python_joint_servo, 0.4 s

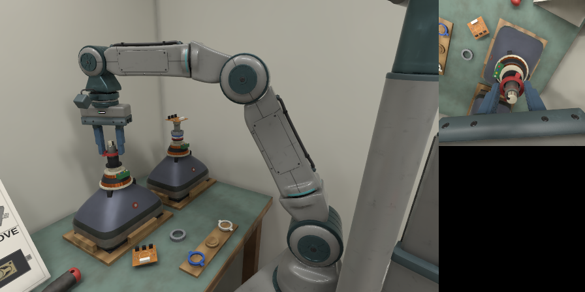R joints -25 23 10 69 -4 88 78, 515 280 1009, 0 0 -100, 69 72 0, 41. Torso joints 320. Camera -140 489 1247, 69 -64 -33, -67 -74 2
arm.servo_j([-0.437, 0.403, 0.177, 1.203, -0.074, 1.539, 1.365])
arm.gripper.move(0.041)
torso.move(0.320)

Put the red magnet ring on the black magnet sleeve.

arm.servo_j([-0.434, 0.401, 0.176, 1.226, -0.073, 1.519, 1.362])
arm.gripper.move(0.034)
